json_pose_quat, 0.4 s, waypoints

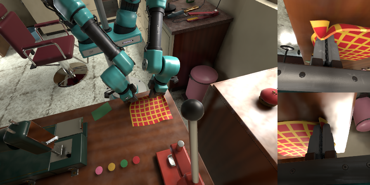R 686 2 21, 4 34 -94, -99 11 0, 3. L 701 107 20, -3 -37 -93, 100 -10 0, 2. Camera 1113 -47 599, -62 12 -78, 32 94 -11
{"right": {"position": [0.686, 0.002, 0.021], "rotation": [0.128, -0.656, 0.735, 0.115], "gripper": 0.003}, "left": {"position": [0.701, 0.107, 0.020], "rotation": [0.130, 0.727, 0.660, -0.140], "gripper": 0.002}}

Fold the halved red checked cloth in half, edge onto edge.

{"right": {"position": [0.683, 0.001, 0.016], "rotation": [0.125, -0.655, 0.735, 0.118], "gripper": 0.005}, "left": {"position": [0.699, 0.107, 0.014], "rotation": [0.127, 0.726, 0.660, -0.142], "gripper": 0.000}}
